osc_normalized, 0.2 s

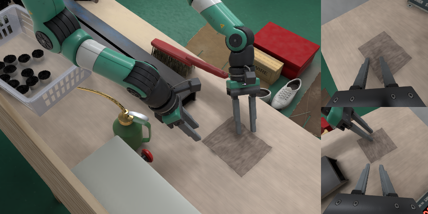R 389 -32 74, 33 41 -85, 77 -63 0, 28. L 460 100 25, 53 -36 -77, -56 -83 0, 30. Base. Camera 717 -462 852, -45 42 -79, 69 72 -1

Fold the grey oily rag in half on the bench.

[0.000, 0.000, 0.000, 0.000, 0.000, 0.000, 0.31, -0.066, 0.045, 0.102, 0.024, 0.027, -0.073, 0.32, 0.000, 0.000, 0.000]
